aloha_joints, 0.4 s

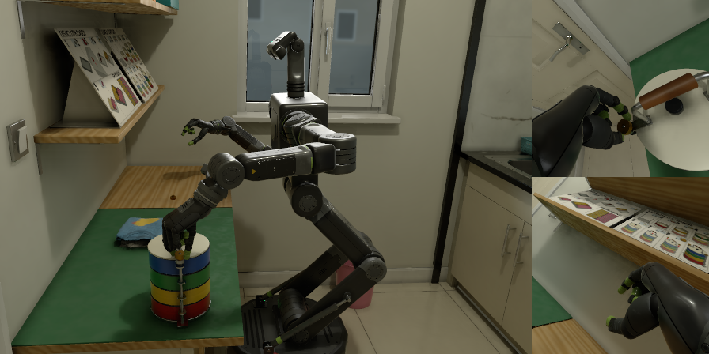R joints -5 29 34 121 100 -55 -48, 421 -318 240, 67 47 -57, 47 33 82, 26, tips 15 18 124, 15 75 125, 7 43 74, -10 40 66, -22 39 59. L joints 71 99 -71 82 95 -50 -2, 385 671 202, 0 0 -100, -96 -26 0, 1, tips 2 -35 125, 28 -60 126, 7 -44 70, -10 -41 62, -22 -40 56. Torso joints 271. Base. Camera 305 1635 700, -11 -94 -31, -99 11 3
[1.245, 1.733, -1.243, 1.426, 1.664, -0.881, -0.043, 0.02, 0.002, -0.035, 0.125, 0.028, -0.060, 0.126, 0.007, -0.044, 0.070, -0.010, -0.041, 0.062, -0.022, -0.040, 0.056, -0.091, 0.500, 0.598, 2.106, 1.741, -0.961, -0.838, 0.27, 0.015, 0.018, 0.124, 0.015, 0.075, 0.125, 0.007, 0.043, 0.074, -0.010, 0.040, 0.066, -0.022, 0.039, 0.059, 0.271, 0.000, 0.000, 0.000]

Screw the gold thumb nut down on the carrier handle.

[1.245, 1.733, -1.243, 1.425, 1.665, -0.880, -0.044, 0.12, 0.004, -0.028, 0.125, 0.026, -0.067, 0.126, 0.007, -0.044, 0.070, -0.010, -0.041, 0.062, -0.021, -0.041, 0.056, -0.091, 0.500, 0.598, 2.106, 1.741, -0.961, -0.838, 0.27, 0.015, 0.019, 0.124, 0.015, 0.075, 0.125, 0.007, 0.043, 0.074, -0.010, 0.040, 0.066, -0.021, 0.039, 0.059, 0.271, 0.000, 0.000, 0.000]
